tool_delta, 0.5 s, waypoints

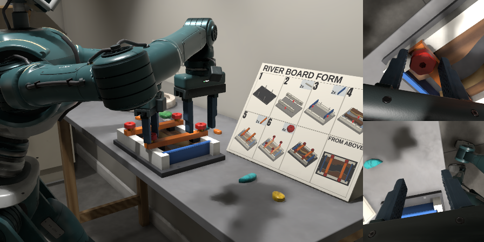R 38 273 859, 0 100 0, -84 0 -54, 51. L -95 365 1057, 0 100 0, 32 -1 95, 46. Base. Camera 456, -1 29 96, 100 2 0

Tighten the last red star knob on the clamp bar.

R500500500 L500499500500501383500 B500500500
